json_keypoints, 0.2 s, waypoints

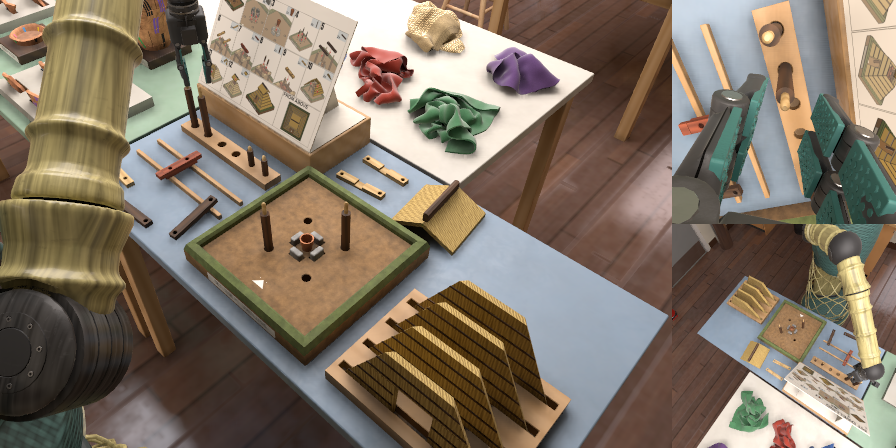R 894 11 163, -1 0 -100, 49 -87 -1, 36. Base. Camera -172 -583 877, 68 16 -72, 24 -97 0
{"arm": {"points": [894.6, 11.3, 283.4, 879.9, 35.7, 163.5, 907.3, -12.8, 163.2]}, "base": [0.0, 0.0, 0.000]}

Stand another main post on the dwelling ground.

{"arm": {"points": [893.5, 10.3, 283.8, 879.6, 35.0, 163.9, 907.0, -13.5, 163.6]}}
